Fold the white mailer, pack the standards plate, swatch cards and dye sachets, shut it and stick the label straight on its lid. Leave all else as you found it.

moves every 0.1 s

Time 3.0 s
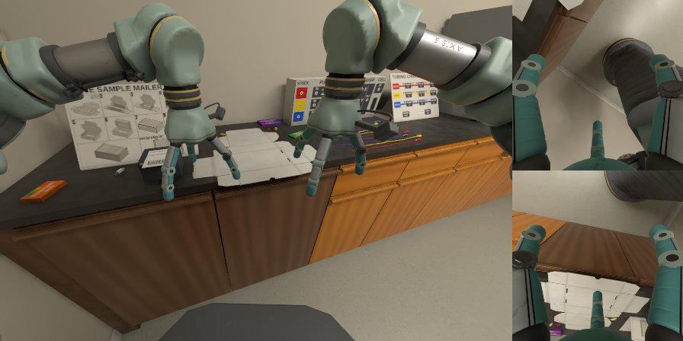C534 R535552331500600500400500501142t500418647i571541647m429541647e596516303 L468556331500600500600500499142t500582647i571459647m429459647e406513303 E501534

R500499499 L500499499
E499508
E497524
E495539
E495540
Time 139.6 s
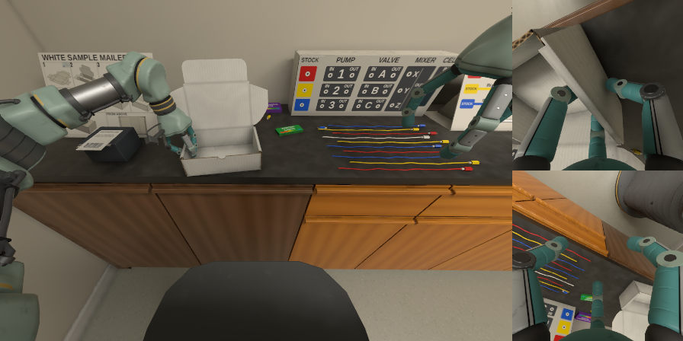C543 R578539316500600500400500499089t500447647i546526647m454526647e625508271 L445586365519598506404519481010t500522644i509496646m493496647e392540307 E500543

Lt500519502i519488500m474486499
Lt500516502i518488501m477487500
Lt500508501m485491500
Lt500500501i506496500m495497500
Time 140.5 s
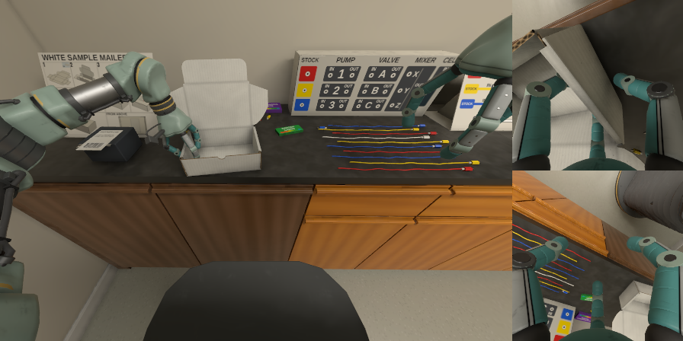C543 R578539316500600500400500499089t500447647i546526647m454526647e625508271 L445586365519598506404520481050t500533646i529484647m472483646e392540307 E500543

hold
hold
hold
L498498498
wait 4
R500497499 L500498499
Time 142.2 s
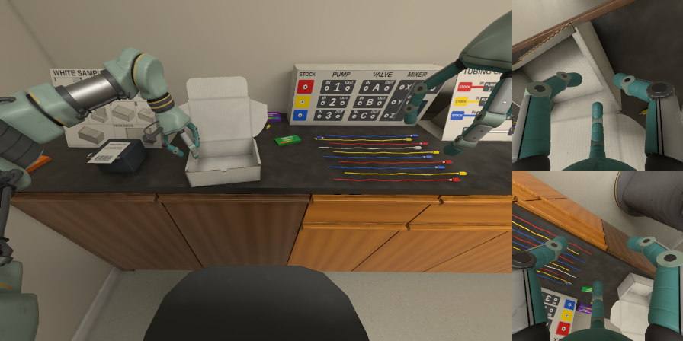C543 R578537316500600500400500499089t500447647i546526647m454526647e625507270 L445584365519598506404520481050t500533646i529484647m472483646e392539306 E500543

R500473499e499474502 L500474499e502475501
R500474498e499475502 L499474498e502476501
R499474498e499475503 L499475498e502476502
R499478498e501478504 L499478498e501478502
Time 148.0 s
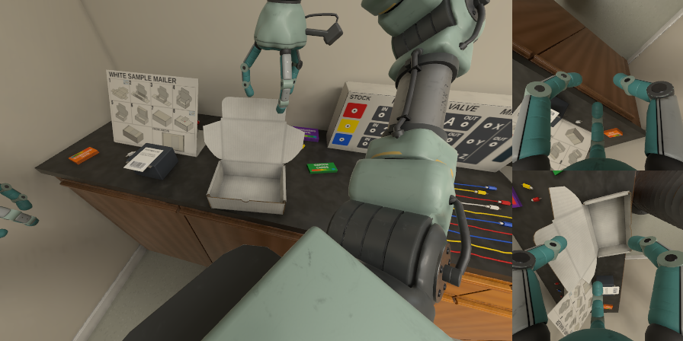C546 R511541350495600505427500432094t500445647i547527647m453527647e575511343 L371586295510598517440520422050t500533646i529484647m472483646e370539216 E459546

R557522525510495510500t500496500i503502500m496502500
R557523525510495509500t500497500i503502500
R555524525510495509500t500497500i504502500m497502500
R552525526509496508500t500497500m497502500
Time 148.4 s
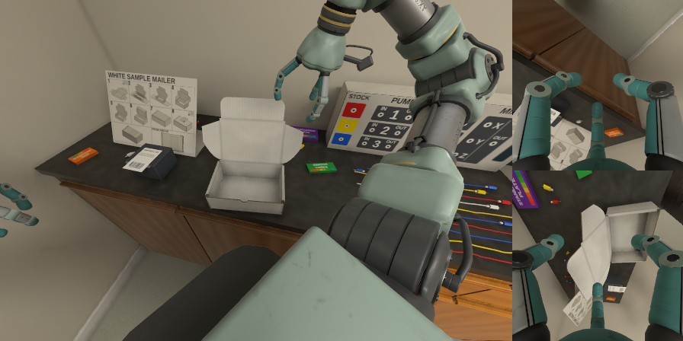C546 R529550360482597516431499428102t500441647i551529647m449529647e594530339 L370585295510598517440520422050t500533646i529484647m472483646e368539216 E459546

R549526529508497506500t500497500i503502500m497502500
R542528536505498502500t500496500i503502500m496502500
R536529543503499499500
R527530549500499495500t500496500i504502500m496502500
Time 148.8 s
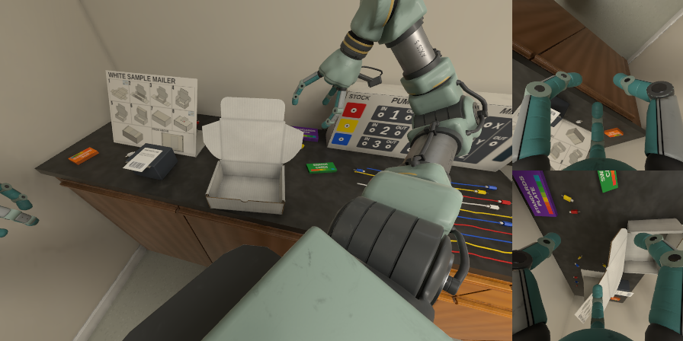C546 R544560374478595521433501426110t500437647i554531647m445531647e603549335 L370585295510598517440520422050t500533646i529484647m472483646e368539216 E459546

R520531551498500493500
R513534551496500491500t500495500i504503500m496502500
R508535550496501490500t500497500i503502500e485483514
R503538549495501490500t500495500i505503500m496503500e478481519
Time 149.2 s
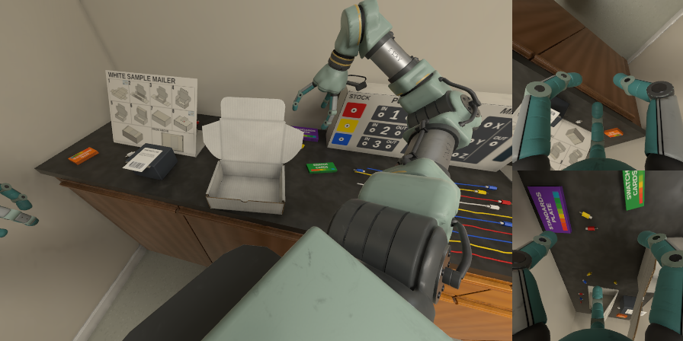C546 R549573392488598516434504425119t500432647i558534647m441533647e601547337 L370585295510598517440520422050t500533646i529484647m472483646e369539216 E459546

R499540548495501490500t500497500i503501500
R497541547495501490500t500495500i504502500m496503500
R497542545496501491500t500497500
R499543544497501493500t500497500i503502500m497501500
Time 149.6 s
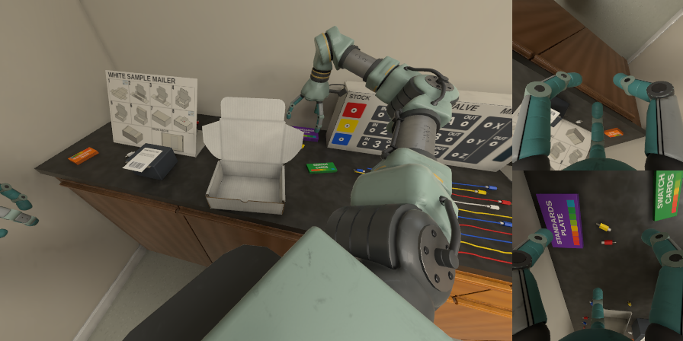C546 R549588409500600509434506425130t500427647i563536647m437537647e590542344 L370585295510598517440520422050t500533646i529484647m472483646e369539216 E459546

R502544543498500496500
R505545542499500498500
R507543538
R505529526
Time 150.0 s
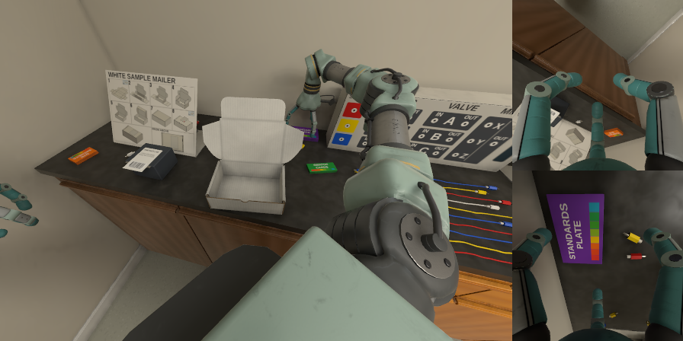C546 R552604423503600506434506425132t500426647i564537647m436537647e577543352 L370585295510598517440520422050t500533646i529484647m472483646e369539216 E459546

R502514512
R498502502501500501500
R498498498
hold
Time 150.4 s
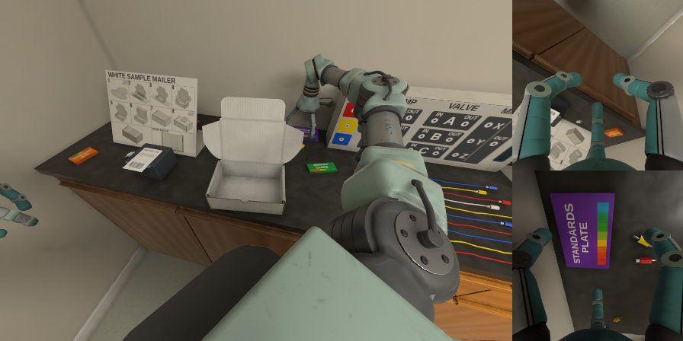C546 R552606425502600507434506425132t500426647i564537647m436537647e574545354 L370585295510598517440520422050t500533646i529484647m472483646e369539216 E459546

hold
hold
hold
R499498498
R498497498
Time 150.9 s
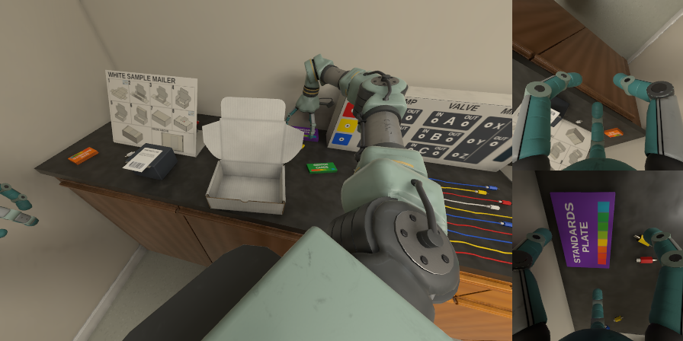C546 R552606425502600507434506425132t500426647i564537647m436537647e574545354 L370585295510598517440520422050t500533646i529484647m472483646e369539216 E459546

hold
hold
hold
R502509503499500500500
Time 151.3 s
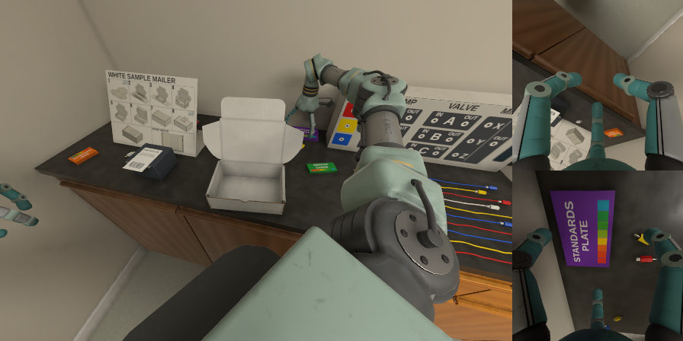C546 R551606426502600507434506425132t500426647i564537647m436537647e574545354 L370585295510598517440520422050t500533646i529484647m472483646e369539216 E459546

R505518508498500500500
R505524510497500500500
R504523507
R502520503498499500500
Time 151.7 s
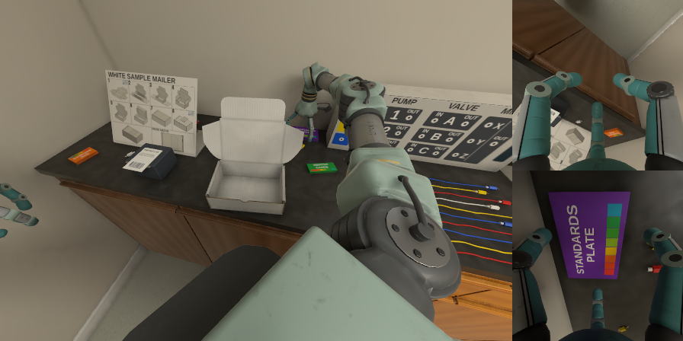C546 R553615429502600503434504425132t500426647i564537647m436537647e566549357 L370585295510598517440520422050t500533646i529484647m472483646e369539216 E459546

R502517499
R500509498
R500503497
hold
hold
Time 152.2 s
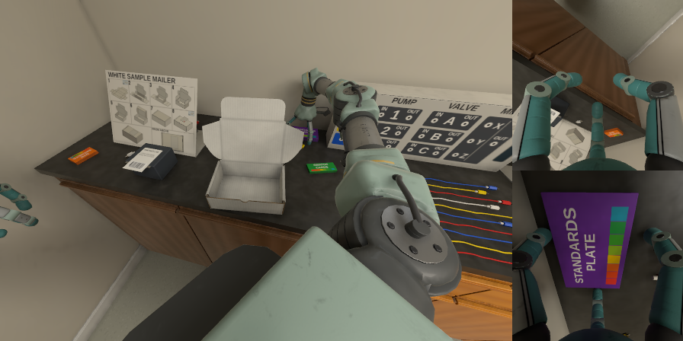C546 R553619429502600502434503425132t500426647i565537647m436537647e563551358 L370585295510598517440520422050t500533646i529484647m472483646e369539216 E459546

Ri499500500
Ri499500500
Ri499500499
R500498497i499499499
hold
R501498497
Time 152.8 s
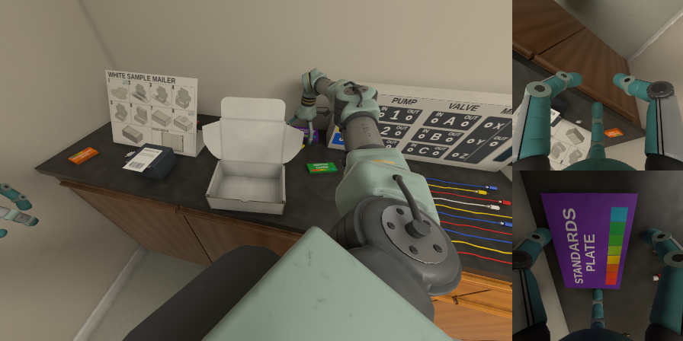C546 R553619429502600502434503425132t500426647i563536646m436537647e564551358 L370585295510598517440520422050t500533646i529484647m472483646e369539216 E459546

R500498497
Ri501501501
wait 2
Rt500508500i491495500m506497500
Rt500512500i490494500m510495500
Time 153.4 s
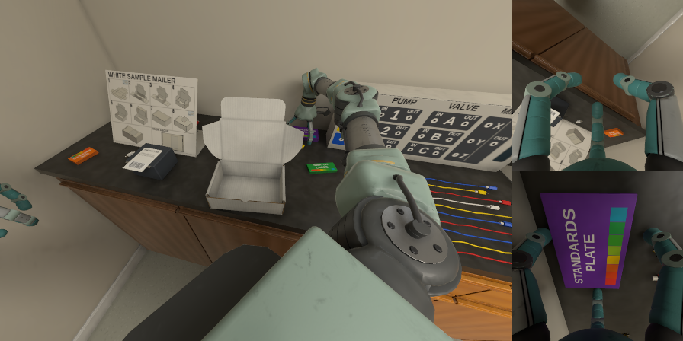C546 R553619429502600502434503425129t500427647i563537647m437536647e564551358 L370585295510598517440520422050t500533646i529484647m472483646e369539216 E459546

Rt500511500i490494500m509495500
Rt500495500i490494500m509495500
Rt500491500i489494500m509495500
Ri489494500m509495499
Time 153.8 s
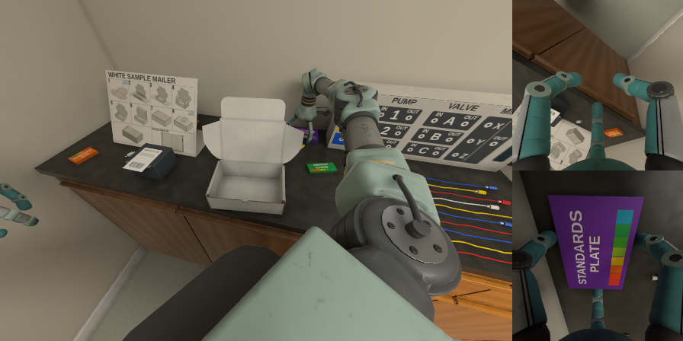C546 R553619429502600502434503425111t500430647i552530646m448530647e564551358 L370585295510598517440520422050t500533646i529484647m472483646e369539216 E459546

Ri490494500m510494499
Rt500508500i497498500m502499500
Rt500514500i492495500m506497500
Rt500517501i487492499m511494500
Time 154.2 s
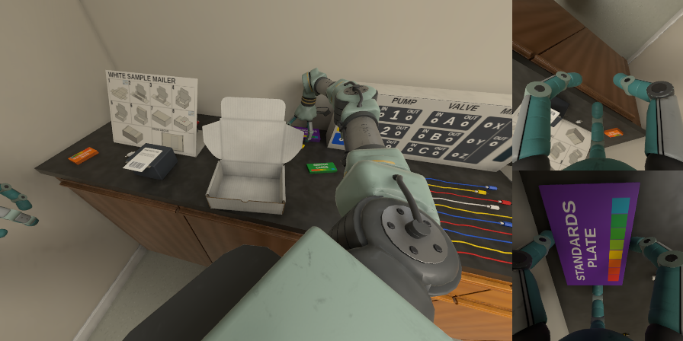C546 R553619429502600502434503425098t500434647i545527646m455526646e564551358 L370585295510598517440520422050t500533646i529484647m472483646e369539216 E459546

Rt500519500i480488497m518490498
Rt500519499i478486496m518489497
hold
Ri481486497
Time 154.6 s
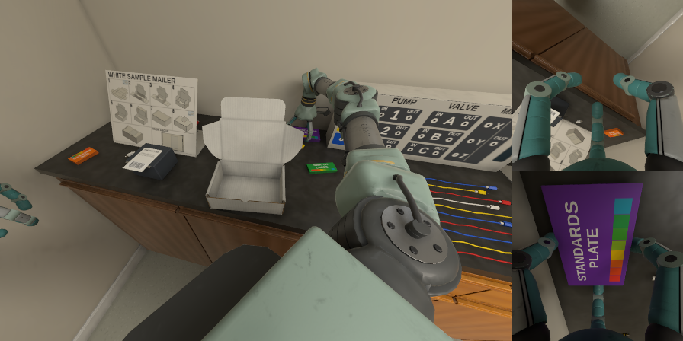C546 R553619429501600502434503424094t500437646i544527646m457526647e564551358 L370585295510598517440520422050t500533646i529484647m472483646e369539216 E459546

Rt500517500
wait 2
R499487495502500500500
R497475491503501500500
R495460483504501500500m518491497
